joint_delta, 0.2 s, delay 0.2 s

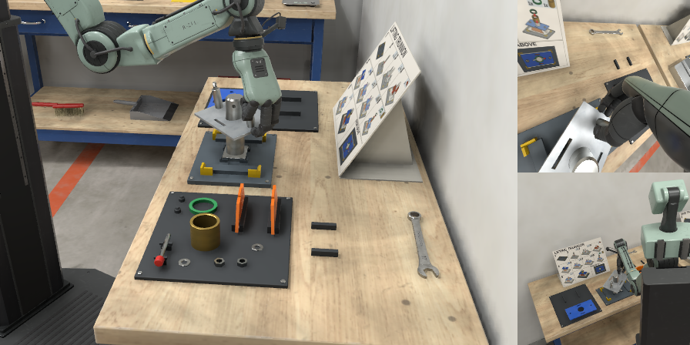R joints -19 26 91 -12 -109 45, 609 176 987, -35 18 -92, 79 -47 -39, 30, tips 19 31 148, 30 80 150, 9 81 150, -13 52 68. Torso joints 761. Base. Camera 1240 -871 1512, -45 76 -47, 86 51 1

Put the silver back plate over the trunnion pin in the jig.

R507467495484493660470t503530491i499482495m499480493r500500500 B500500500
